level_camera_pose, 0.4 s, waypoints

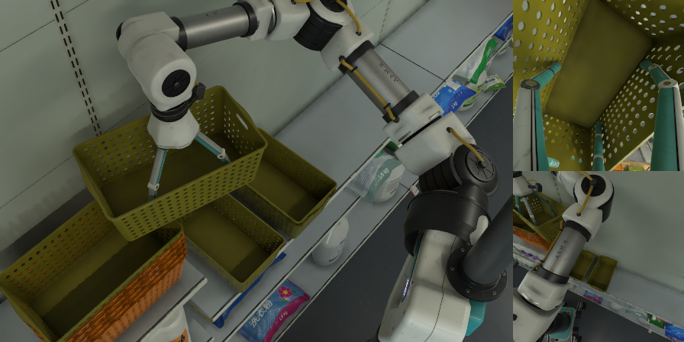R -119 875 581, 1 100 0, 52 -1 -85, 174, tips 0 -89 202, 83 48 199, -83 48 200. Base. Camera 1443, 2 82 57, 100 -2 0
R470719395501600500552499415174t500500500i500500500m500500500 B500500500

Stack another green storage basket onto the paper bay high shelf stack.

R455719380500600499573499431175t500472489i507516494m488522490 B500501500
